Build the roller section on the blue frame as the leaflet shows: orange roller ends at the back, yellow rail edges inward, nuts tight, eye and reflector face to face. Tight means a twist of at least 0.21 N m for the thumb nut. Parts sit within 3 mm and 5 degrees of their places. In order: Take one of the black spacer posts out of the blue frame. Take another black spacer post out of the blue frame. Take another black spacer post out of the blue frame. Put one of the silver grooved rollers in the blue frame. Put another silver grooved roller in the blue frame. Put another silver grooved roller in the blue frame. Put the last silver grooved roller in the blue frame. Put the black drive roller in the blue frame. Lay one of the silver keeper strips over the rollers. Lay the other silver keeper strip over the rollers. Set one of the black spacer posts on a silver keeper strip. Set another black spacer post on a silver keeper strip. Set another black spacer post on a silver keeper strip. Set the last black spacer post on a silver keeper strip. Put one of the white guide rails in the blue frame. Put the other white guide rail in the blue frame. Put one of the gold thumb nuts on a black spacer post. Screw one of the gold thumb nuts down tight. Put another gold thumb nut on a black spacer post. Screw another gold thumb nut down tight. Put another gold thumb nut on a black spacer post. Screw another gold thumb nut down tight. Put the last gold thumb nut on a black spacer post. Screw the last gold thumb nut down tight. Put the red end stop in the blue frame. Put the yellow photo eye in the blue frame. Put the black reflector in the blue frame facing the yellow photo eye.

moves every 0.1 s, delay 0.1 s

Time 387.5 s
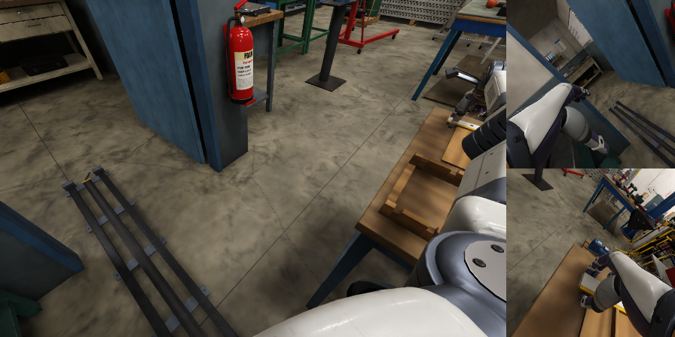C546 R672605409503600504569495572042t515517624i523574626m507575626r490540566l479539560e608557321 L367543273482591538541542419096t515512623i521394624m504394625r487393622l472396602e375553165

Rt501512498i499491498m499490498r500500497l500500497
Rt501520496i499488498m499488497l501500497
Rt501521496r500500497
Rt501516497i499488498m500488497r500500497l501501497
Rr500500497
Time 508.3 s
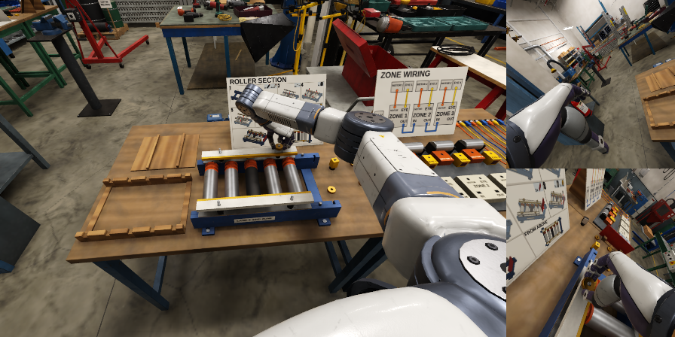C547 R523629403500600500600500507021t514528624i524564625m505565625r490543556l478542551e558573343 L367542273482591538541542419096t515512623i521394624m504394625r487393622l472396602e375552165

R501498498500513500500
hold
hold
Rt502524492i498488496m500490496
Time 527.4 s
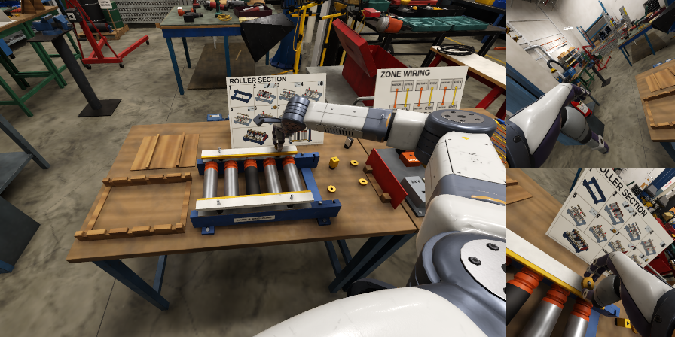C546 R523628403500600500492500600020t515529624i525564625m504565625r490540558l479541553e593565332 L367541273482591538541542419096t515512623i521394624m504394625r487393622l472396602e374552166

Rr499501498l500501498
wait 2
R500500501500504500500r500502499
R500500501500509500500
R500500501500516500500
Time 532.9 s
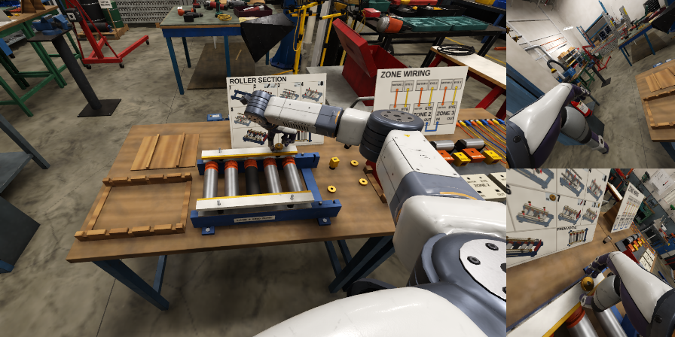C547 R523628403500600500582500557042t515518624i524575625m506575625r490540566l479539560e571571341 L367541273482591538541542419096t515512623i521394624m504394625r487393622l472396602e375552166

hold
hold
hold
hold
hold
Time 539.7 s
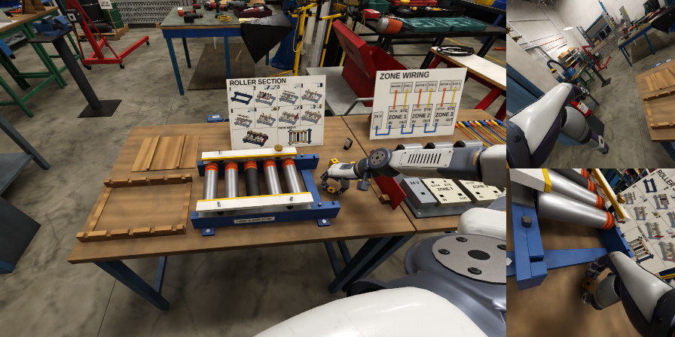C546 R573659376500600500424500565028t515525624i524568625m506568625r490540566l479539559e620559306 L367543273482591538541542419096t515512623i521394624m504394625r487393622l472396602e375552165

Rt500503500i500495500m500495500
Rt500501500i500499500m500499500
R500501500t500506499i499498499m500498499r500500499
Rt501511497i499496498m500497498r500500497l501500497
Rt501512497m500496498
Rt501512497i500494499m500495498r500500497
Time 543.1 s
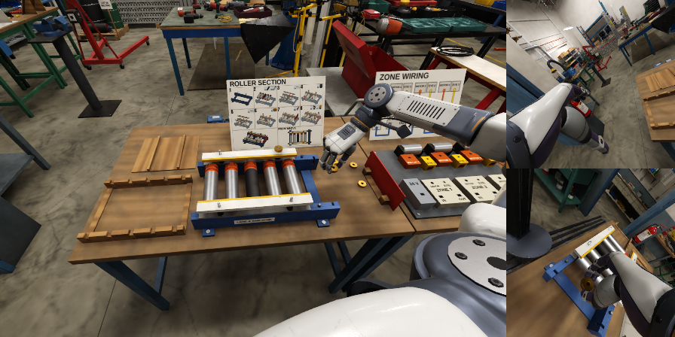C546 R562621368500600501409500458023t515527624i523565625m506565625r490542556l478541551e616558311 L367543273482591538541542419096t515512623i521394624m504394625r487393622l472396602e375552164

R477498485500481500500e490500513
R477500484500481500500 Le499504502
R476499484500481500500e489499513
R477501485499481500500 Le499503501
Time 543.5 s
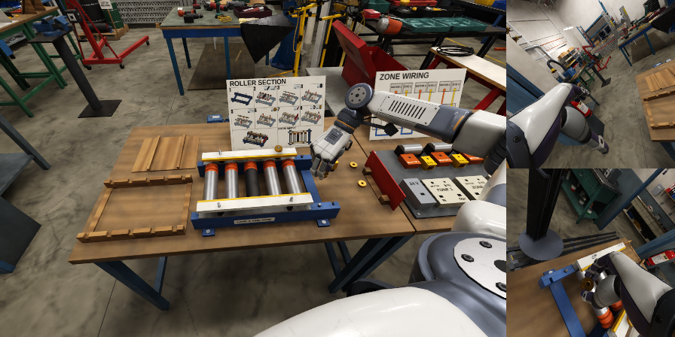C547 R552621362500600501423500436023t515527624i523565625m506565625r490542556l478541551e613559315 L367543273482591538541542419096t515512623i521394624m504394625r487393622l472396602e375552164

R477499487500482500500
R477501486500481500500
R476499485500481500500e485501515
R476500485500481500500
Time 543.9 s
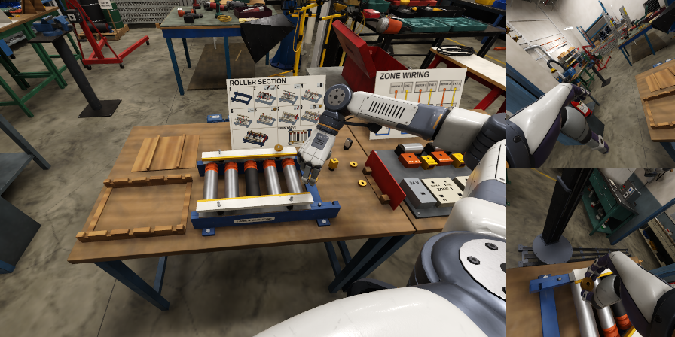C546 R544621357500600500439500420023t515527624i523565625m506565625r490542556l478541551e608560321 L367543273482591538541542419096t515512623i521394624m504394625r487393622l472396602e375552165

R476500485500482500500
R479500487499484500500
R483501489499486500500
R487505490500491500500
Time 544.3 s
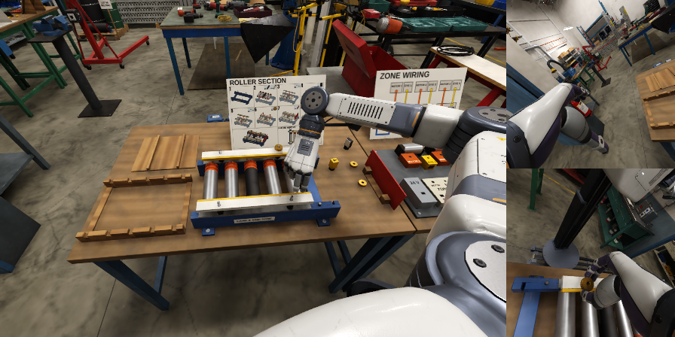C546 R534620351500600500464500407023t515527624i523565625m506565625r490542556l478541551e601561326 L367542273482591538541542419096t515512623i521394624m504394625r487393622l472396602e375552165

R489508490500494500500
R492508493
R495506496
hold
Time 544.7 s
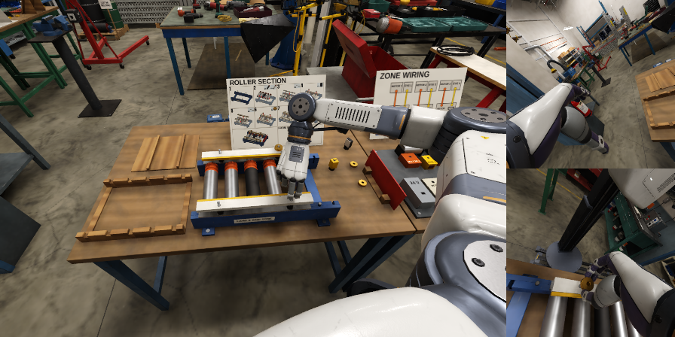C546 R529623347500600500474500403023t515527624i523565625m506565625r490542556l478541551e598562329 L367542273482591538541542419096t515512623i521394624m504394625r487393622l472396602e375552165

hold
hold
hold
R500500500
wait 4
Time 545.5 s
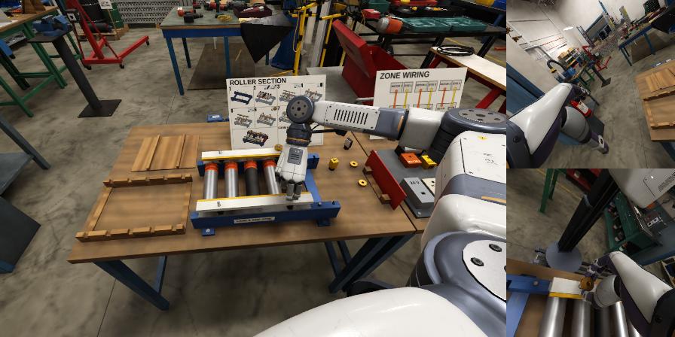C546 R529624347500600500474500404023t515527624i523565625m506565625r490542556l478541551e598563329 L367542273482591538541542419096t515512623i521394624m504394625r487393622l472396602e375552165

R499501499i500494499m499495499r500501499
R499502499
R499503499
R500503500
R500503500
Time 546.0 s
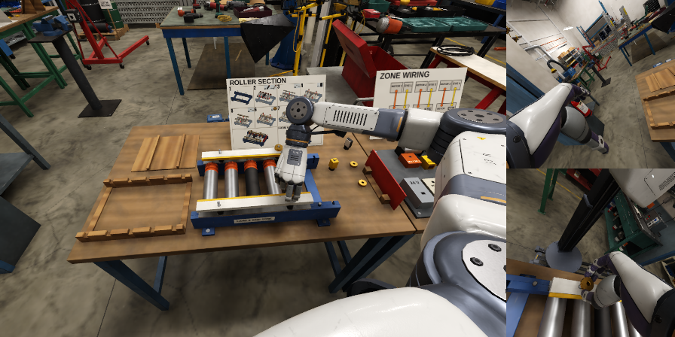C546 R528624346500600500474500404023t515527624i524565626m505565626r490543556l478541551e597563329 L367542273482591538541542419096t515512623i521394624m504394625r487393622l472396602e375552165

R500502500
R500502500
hold
R500501500
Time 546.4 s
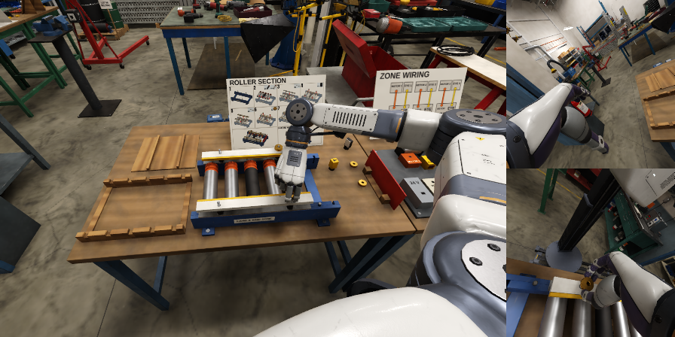C546 R528625346500600500474500404023t515527624i524565626m505565626r490543556l478541551e597563329 L367542273482591538541542419096t515512623i521394624m504394625r487393622l472396602e375552165

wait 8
R500501500
R500502500
R499503501
R499503501
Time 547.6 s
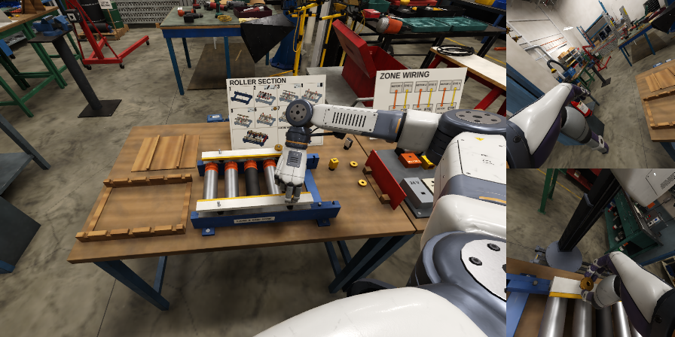C546 R528626346500600500474500404023t515527624i524565626m505565626r490543556l478541551e597564329 L367542273482591538541542419096t515512623i521394624m504394625r487393622l472396602e375552165

R499504501
R499504500
R499504500
R499504501
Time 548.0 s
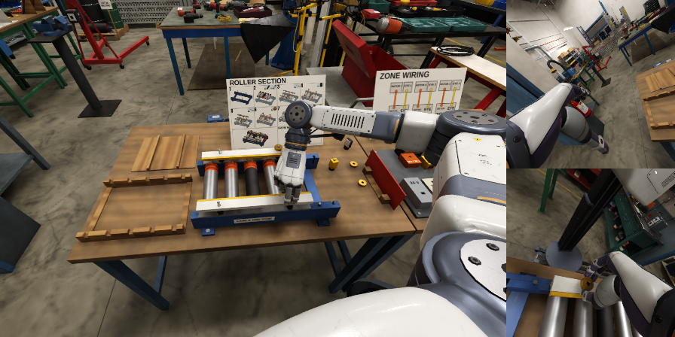C546 R528627347500600500474500404023t516527624i524566626m505565626r490543556l478541551e597564330 L367542273482591538541542419096t515512623i521394624m504394625r487393622l472396602e375552165

R499503501
R499502500
Rt499510498i498492498m501495498
hold
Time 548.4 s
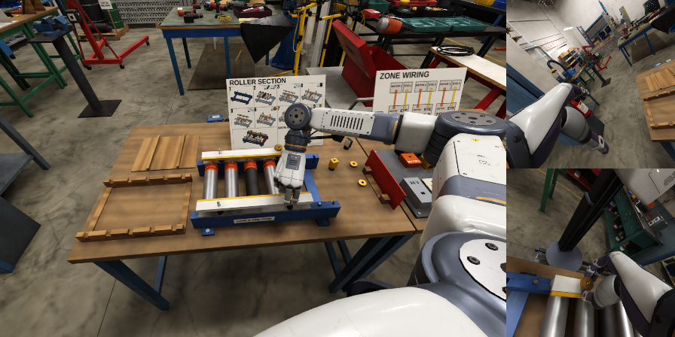C546 R528629347500600500474500404023t516527624i524566626m506565625r490543556l478541551e596565330 L367542273482591538541542419096t515512623i521394624m504394625r487393622l472396602e375552165

hold
R499501501500508500500t500515496i498491497m500494498
R499501501500518500500t500517495m500493497
R499501500501529500500i499491497
R499501500501538500500e525491480
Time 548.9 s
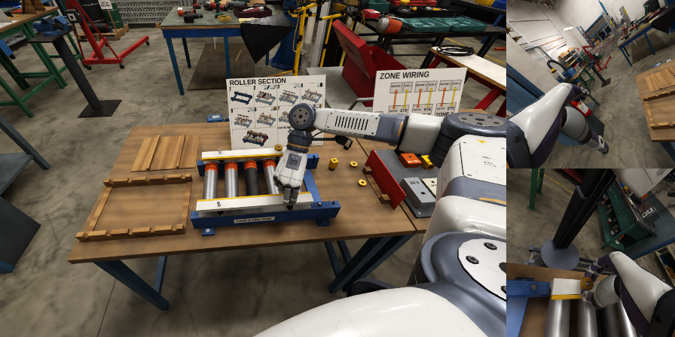C546 R528629347500600500464500407023t516527624i524565625m507565625r490543556l478541551e598564328 L367542273482591538541542419096t515512623i521394624m504394625r487393622l472396602e375552165

R499501501500547500500
R500501501500554501500
R500501501500557501500
R500501501500556501500
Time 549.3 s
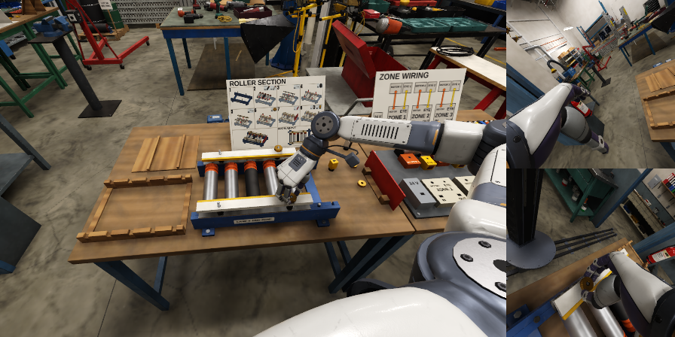C546 R528630347501600500412501453022t515527624i525565625m507564625r490543556l478541551e609562319 L367543273482591538541542419096t515512623i521394624m504394625r487393622l472396602e375553165

R500501502500550501500
R500501501501543500500
R500501501501538500500
R500501501500536500500
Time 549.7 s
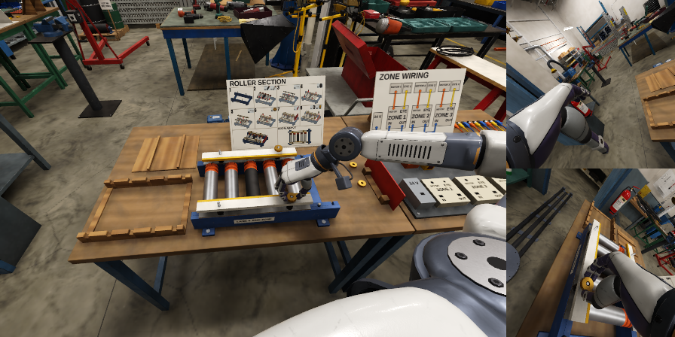C546 R528630347501600500401501510022t515527624i525565625m507564625r490543556l478541551e619557308 L367543273482591538541542419096t515512623i521394624m504394625r487393622l472396602e375553165

R500501501500536500500
R500501501500536500500t503517495i498492498m499494498
R501501500500537500500
R500501501500538500500
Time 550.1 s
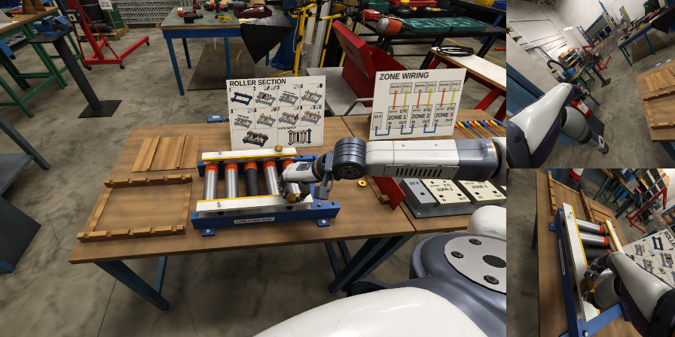C546 R528630347500600500421501561022t514527624i524564625m506564625r490543556l478541551e621555304 L367543273482591538541542419096t515512623i521394624m504394625r487393622l472396602e375553165

R500501501500540500500
R500500501500545500500
R500501501500552500500e474519534
R499501501500557499500
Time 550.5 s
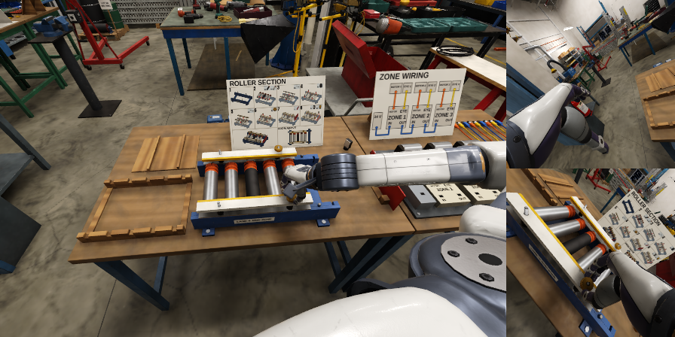C546 R528630347499600499466500594022t514527624i524565625m506564625r490543556l478541551e618558308 L367543273482591538541542419096t515512623i521394624m504394625r487393622l472396602e375552165

R499500500500559499500t505517496
R499501500500558499500
R500501500500558498500
R499501500499553498500e454518529
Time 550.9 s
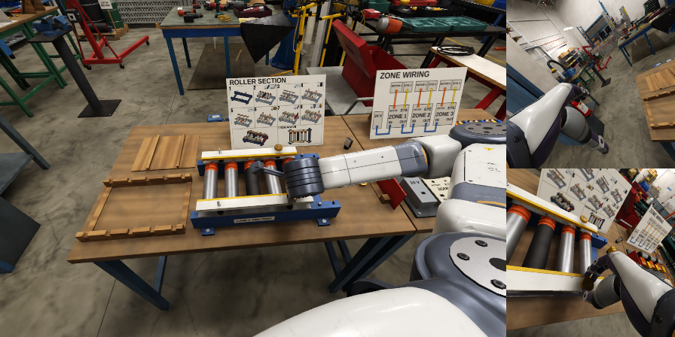C546 R528629346498600501543500590022t514527624i524564625m506564625r490543556l478541551e603567324 L367542273482591538541542419096t515512623i521394624m504394625r487393622l472396602e375552165

R499501500499547499500e460497527
R499500500499537499500e470483522 Le501499499
R499500500499527498500i498490497e478483516
R499500501499516499500
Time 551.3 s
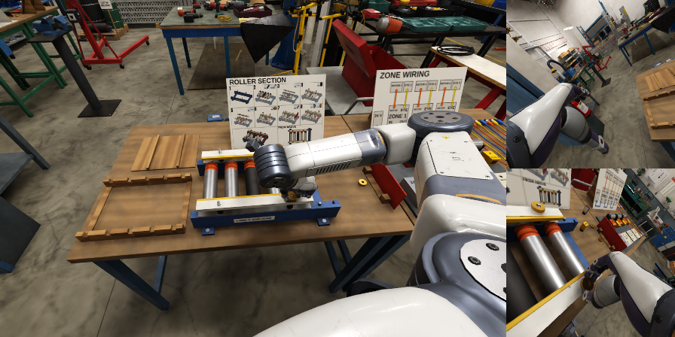C546 R528628346499600501586500551022t515528624i524565625m506565625r490543556l478541551e588568334 L367542273482591538541542419096t515512623i521394624m504394625r487393622l472396602e375552165

R500500501499507499500
hold
hold
hold
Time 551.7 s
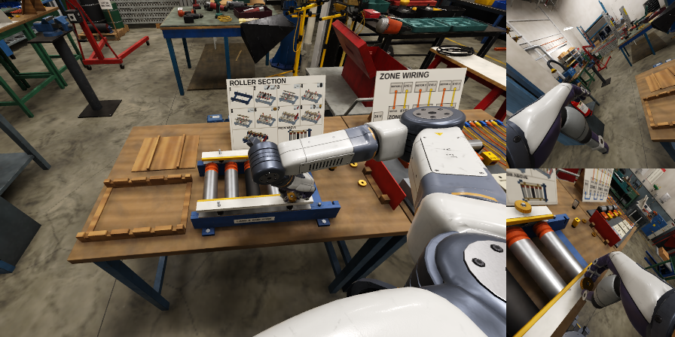C546 R528629346500600501591500542022t515528624i524565625m506565625r490543556l478541551e585566336 L367543273482591538541542419096t515512623i521394624m504394625r487393622l472396602e375552165

Rt503511497i499494498m500496498
Rt501503500i500498500m500499500
Rt500498500i500502500m500502500
Rt500497500i500504500m500504500
Rt500494500i500507500m500507500r500500501l500500501
R500501500t501493500i500507500m500508500r500498504
Rt500496500m500505500r500499504l500498505
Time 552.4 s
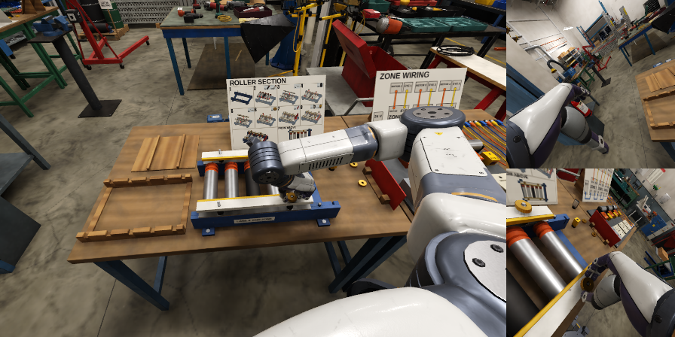C546 R528629346500600500591500542030t515524625i524569625m506569625r490543556l478541551e585566336 L367543273482591538541542419096t515512623i521394624m504394625r487393622l472396602e375552164

Rr500498507l500499503
Rr500499505l501497504
Rr500500504l501498503
R500500500500498500500r500500502l501499503
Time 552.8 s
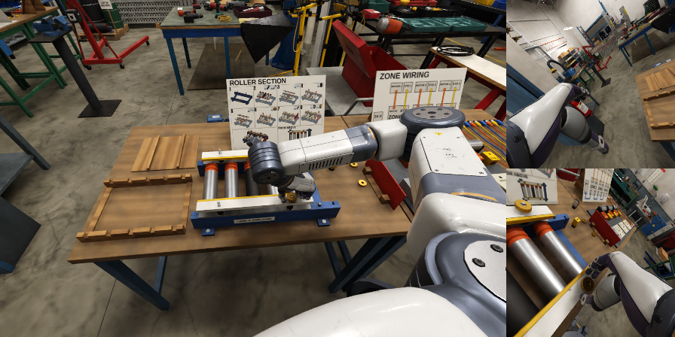C546 R528629346500600500591500542039t515520625i524574625m506574625r490540563l478540555e585566336 L367543273482591538541542419096t515512623i521394624m504394625r487393622l472396602e375552165

R500500500500490500500m501500500r500500502
R500500500500481500500
R501500501500470500500l500500501e517490493
R501500501500461501500
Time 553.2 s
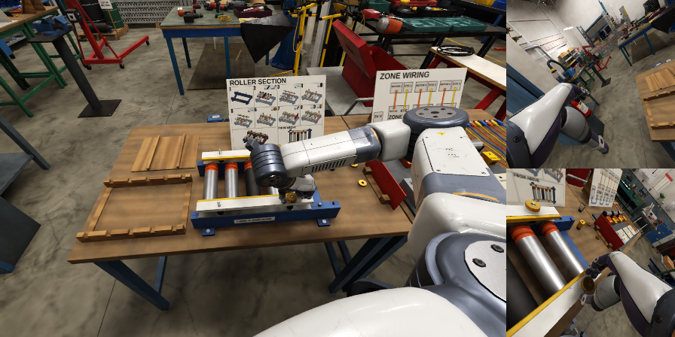C547 R528629346500600500585500553039t515520625i524574625m506574625r490540565l479539558e587565335 L367543273482591538541542419096t515512623i521394624m504394625r487393622l472396602e375552164

R500500501500452501500
R500500500500447500500l500501501e543486470
R500500500500444500500 Le501497498
R501499500500443500500
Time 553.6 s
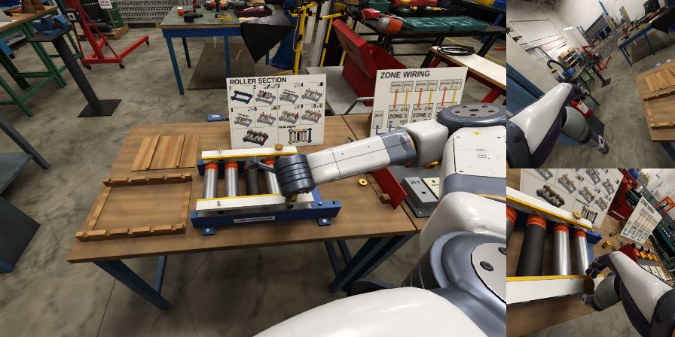C547 R528629347500600499538501592039t515520625i524574625m507574625r490540566l479539559e599561328 L367542273482591538541542419096t515512623i521394624m504394625r487393622l472396602e375552165

R501501500500442501500
R500498501501445501500
R500499501501451501500
R500499501500457501500
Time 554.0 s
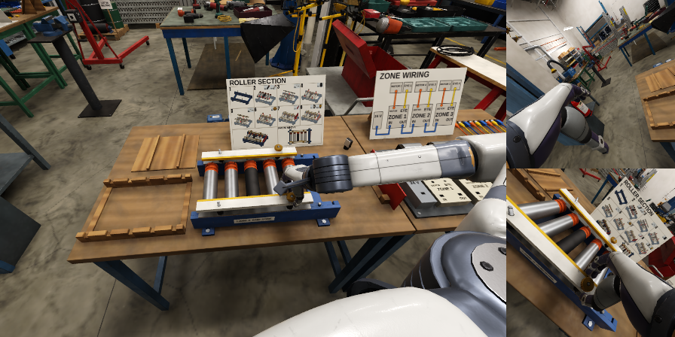C546 R528629347501600499462501593039t515520625i524574625m507574625r490540566l479539560e616557311 L367542273482591538541542419096t515512623i521394624m504394625r487393622l472396602e375552165

R500500501500461502500
R500500502500463502500
R501500502500465501500
R500500502500466501500
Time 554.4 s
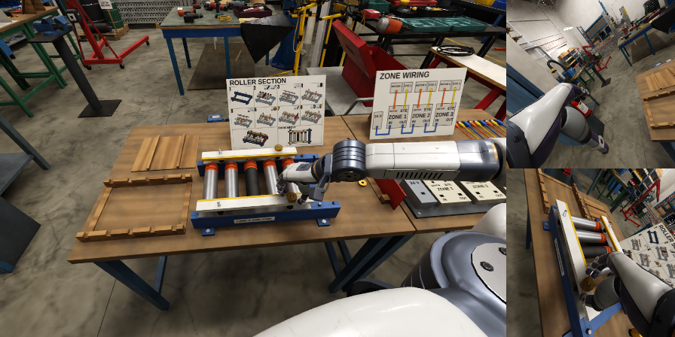C546 R528629346501600500422501563039t515520625i524574625m507574625r490540566l479539560e621555304 L367542273482591538541542419096t515512623i521394624m504394625r487393622l472396602e375552165

R499500501500464500500
R499500500500462500500
R499499500500460500500
R499500500499454500500e481499526
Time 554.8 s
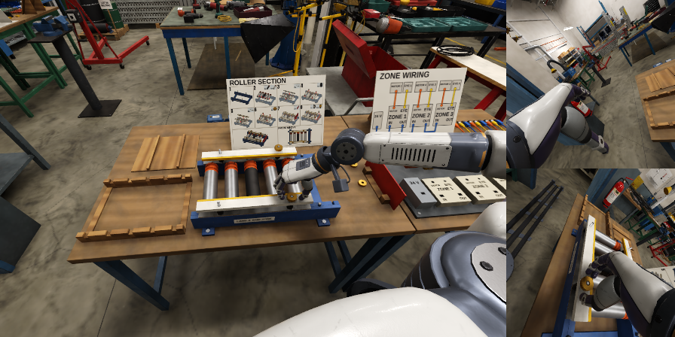C546 R528629347501600500401501514039t515520625i524574625m507574625r490540566l479539560e619556307 L367542273482591538541542419096t515512623i521394624m504394625r487393622l472396602e375552165

R499500500499448500500 Le500500500
R499501500499444501500e468500537
R500501500500442500500 Le498506503
R499499500500442500500e461497537
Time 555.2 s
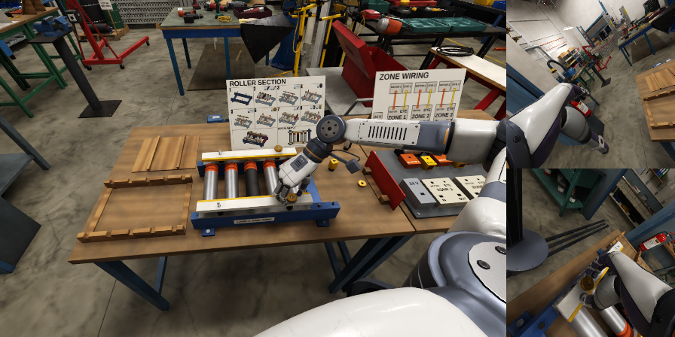C547 R528631347500600500414500449039t515520625i524574625m507574625r490540566l479539560e610558318 L367544273482591538541542419096t515512623i521394624m504394625r487393622l472396602e375552164

R500501498500442499500
R500498500500442499500
R500501500500442499500e460499526
R500501500501443499500 Le500501500
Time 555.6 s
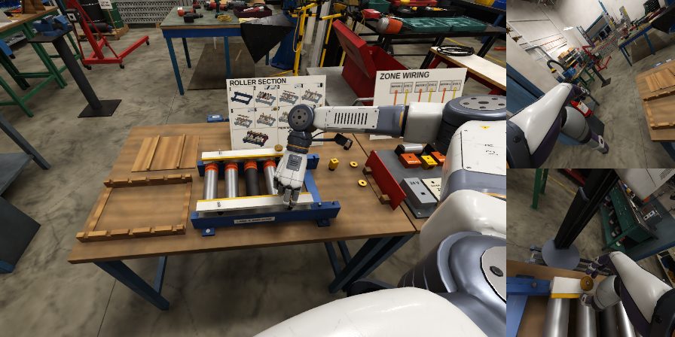C547 R528629346499600500476500403039t515520625i524574625m507574625r490540566l479539560e595557331 L367543273482591538541542419096t515512623i521394624m504394625r487393622l472396602e375552165

R500501500501443499500e467495518
R500501500501449499500
R500500501501457499500
R501501500501468499500
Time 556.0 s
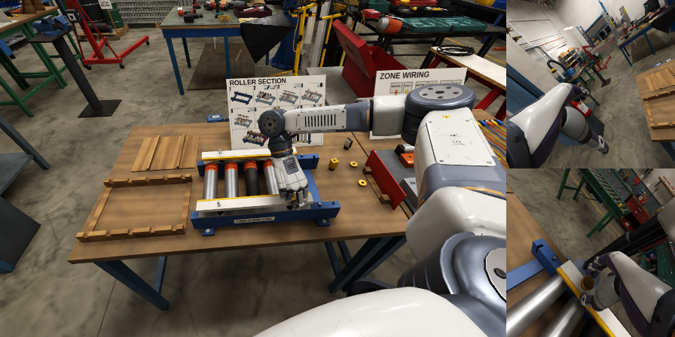C547 R528630346499600500542500409039t515520625i524574625m507574625r490540566l479539560e583556338 L367543273482591538541542419096t515512623i521394624m504394625r487393622l472396602e375552165

R501500500500476499500
R500500500500487499500
hold
hold
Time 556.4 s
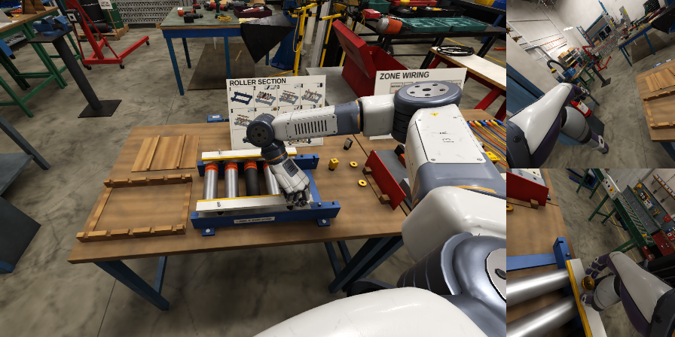C546 R528630347500600500576500435039t515520625i524574625m507574625r490540566l479539560e579556340 L367543273482591538541542419096t515512623i521394624m504394625r487393622l472396602e375552165

hold
hold
Rt500506500i500494500m500495500
hold
Rm500495500
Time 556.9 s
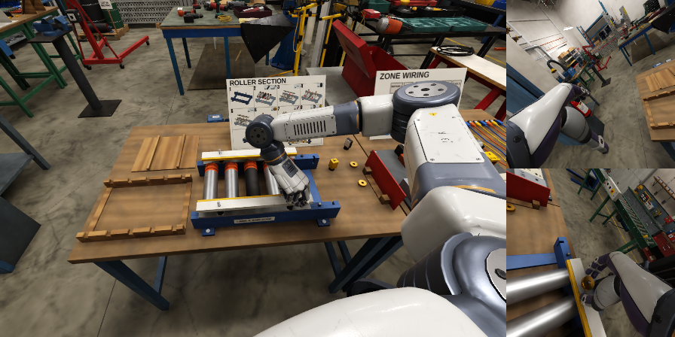C546 R528630347500600500576500435037t515521625i524573626m507573625r490540566l479539560e579556340 L367543273482591538541542419096t515512623i521394624m504394625r487393622l472396602e375552165

Rt500505500i499494500m500495500
Rt500504500i499499500m500495500
Rt500505500m499500500
Rt500503499i500496499m500498499
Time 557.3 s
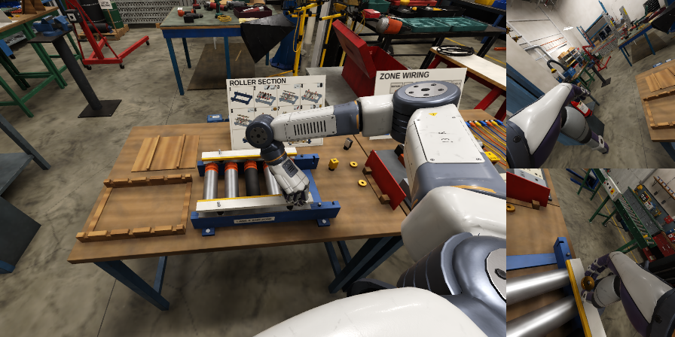C546 R528630346500600500576500435026t515527625i524568626m507567626r490540566l479539560e579556340 L367543273482591538541542419096t515512623i521394624m504394625r487393622l472396602e375552165

Rt501509497i500492498m500495498r500500499l500500498
Rt501515495i499489497m500491497r500500497
Rt501516495i498489497m499491497l501500497
R500500501500504500500r500500497
R500500501500512500500r500500497l501501497e503498499
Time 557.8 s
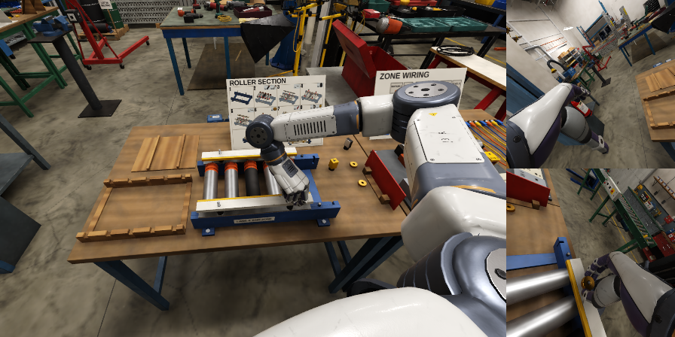C546 R528630347500600500576500435023t515529624i524567625m506566625r490540563l479539557e579556340 L367543273482591538541542419096t515512623i521394624m504394625r487393622l472396602e375552165

R500500501500522500500
R500499501501532500500t503516496r500500497l500500498
R500500500500541500500r500500497l500500498
R500500500500549501500e525501488
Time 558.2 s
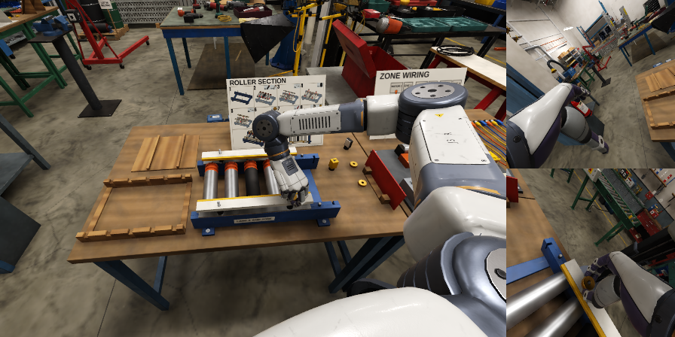C546 R528630347500600500550500414022t514529624i524567625m506566625r490540560l479540554e581556339 L367542273482591538541542419096t515512623i521394624m504394625r487393622l472396602e375552165

R500500501500553501500r500501498l500501498
R500500501500555500500
R501500500500555500500
R501499500500555500500t501516495r499501499l500501499e539498472
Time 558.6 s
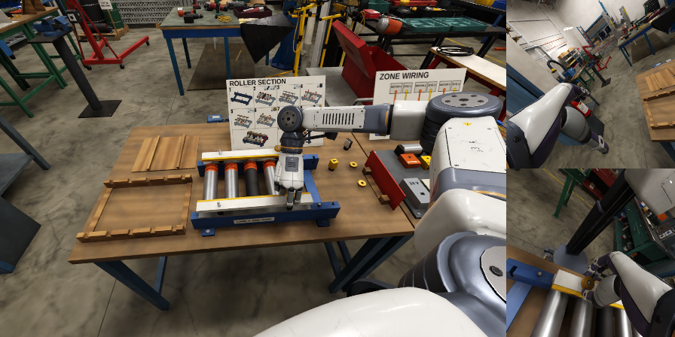C546 R528630347500600500489500401022t515529624i524567625m506566625r490541558l479541552e592558333 L367543273482591538541542419096t515512623i521394624m504394625r487393622l472396602e375552164

R501500500500555501500 Le499502502
R500500500501556501500e538495466
R500500500501555501500r500501499l500500499 Le498504502
R500500500500555500500
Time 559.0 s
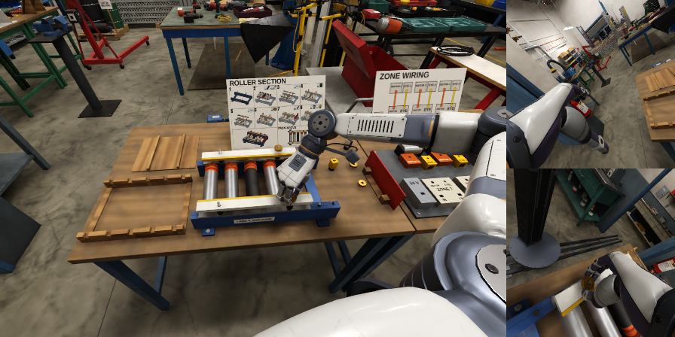C546 R528630347501600500418501443022t515529624i524567625m506566625r490542557l478542552e607558321 L367543273482591538541542419096t515512623i521394624m504394625r487393622l472396602e375553165

R500500500500552501500
R500500501500546501500
R500500501500541500500
R500500501500538500500
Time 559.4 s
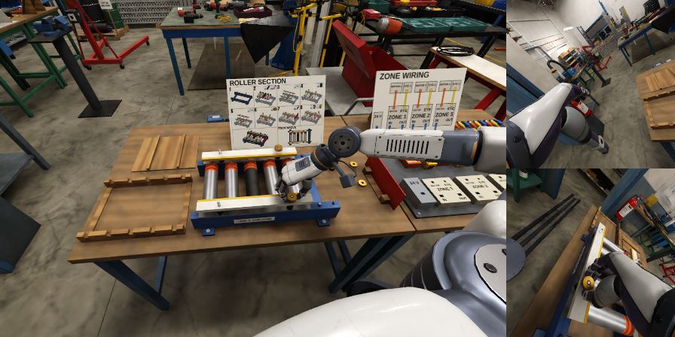C546 R529630347500600500400500507022t515529624i524567625m506565625r490543556l478542551e618556309 L367543273482591538541542419096t515512623i521394624m504394625r487393622l472396602e375552165

R499500500500536500500
R499500500500535500500
R499500500500536500500
R499501501501537500500
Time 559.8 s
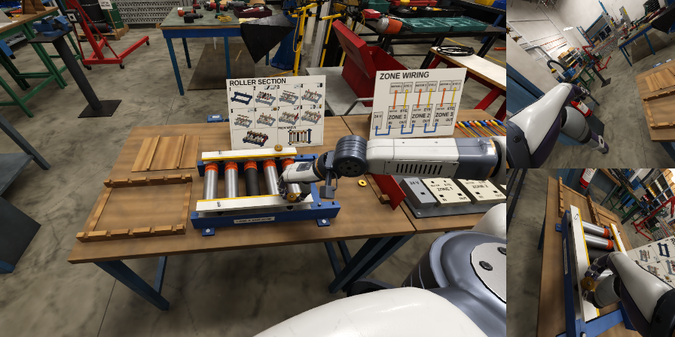C546 R528630346501600499415501553022t514528624i524566625m506565625r490543556l478542551e621555304 L367543273482591538541542419096t515512623i521394624m504394625r487393622l472396602e375552165

R499501501501537500500
R499500501500540500500
R499501501500546500500e480504529
R499501501500551500500 Le500500500
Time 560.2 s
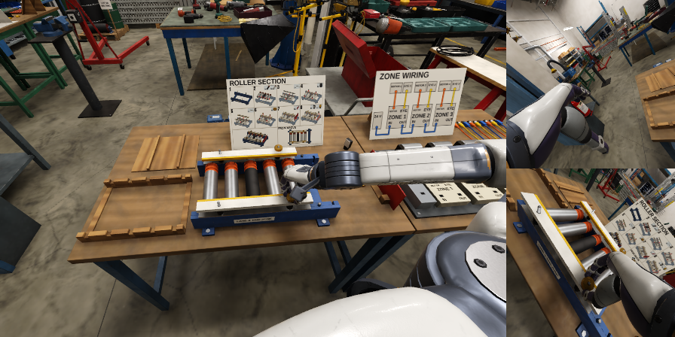C546 R528630346500600499454500589022t513528624i524566625m506565625r490543556l478542551e619556307 L367543273482591538541542419096t515512623i521394624m504394625r487393622l472396602e375553165

R499500501500555500500e459508547
R499500501500556499500
R499500501500556498500t505517495
R499500501500554498500e450511538
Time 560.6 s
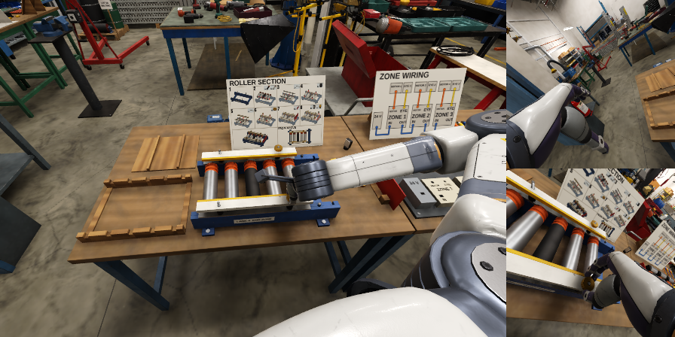C546 R528630346498600500516500599022t512528624i524565625m506565625r490543556l478542551e605559323 L367543273482591538541542419096t515512623i521394624m504394625r487393622l472396602e375553165

R499500501499548499500
R499500501499539499500
R499500500499529499500
R499500500499520499500
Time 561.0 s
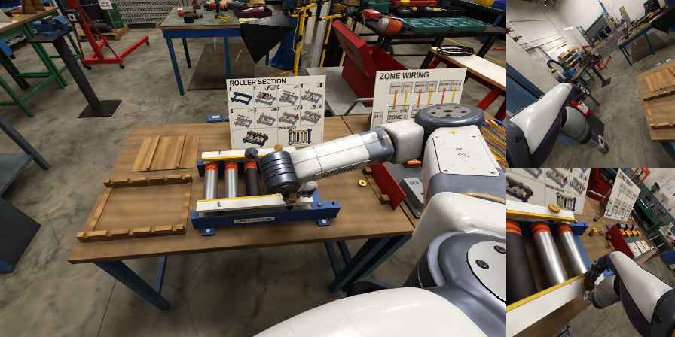C546 R528630347499600501576501565022t512528624i524565625m506565625r490543556l478542551e590564334 L367543273482591538541542419096t515512623i521394624m504394625r487393622l472396602e375552165

R499500500499510499500t506517495
R499500500499504499500
hold
hold
